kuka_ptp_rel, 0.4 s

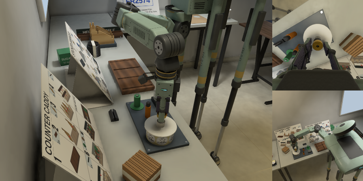R joints -19 110 -93 84 -70 89 127, 488 505 121, 0 0 -100, 42 91 0, 38. Torso joints 580. Base. Camera 748 1069 612, -23 -80 -55, -96 27 2

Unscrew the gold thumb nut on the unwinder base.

PTP_REL {A1 -0.17, A2 1.65, A3 -1.94, A4 0.01, A5 1.88, A6 -1.55, A7 28.97}
GRIP(19.8)
